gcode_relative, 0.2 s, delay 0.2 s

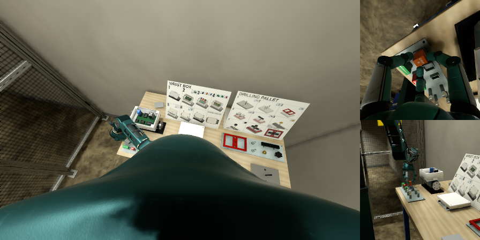R 350 373 49, 0 0 -100, 29 -96 0, 34, tips 0 -25 153, 22 13 153, -22 13 153. Base. Camera 93 1 853, 45 1 -89, 1 -100 0

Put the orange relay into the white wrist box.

G91 G1 X0.0 Y0.0 Z0.0 A0.0 B0.0 C0.0 S9.3
M100 (thumb) 0.0 3.1 -1.8
M100 (index) -4.5 -2.0 -2.6
M100 (middle) 4.4 -2.0 -2.6
